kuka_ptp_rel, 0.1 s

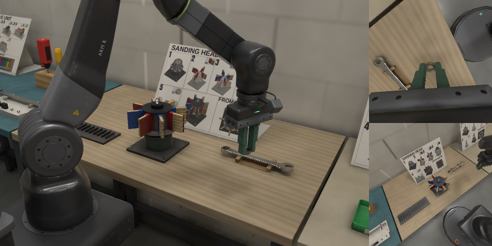R joints 36 33 94 0 53 -96, 389 -318 150, 0 -1 -100, -87 49 0, 18. Torso joints 477. Base. Camera -416 -582 603, 79 44 -42, 49 -87 1

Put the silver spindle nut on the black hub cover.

PTP_REL {A1 -1.89, A2 -1.25, A3 0.59, A4 -0.21, A5 0.60, A6 -2.02}
GRIP(0.0)
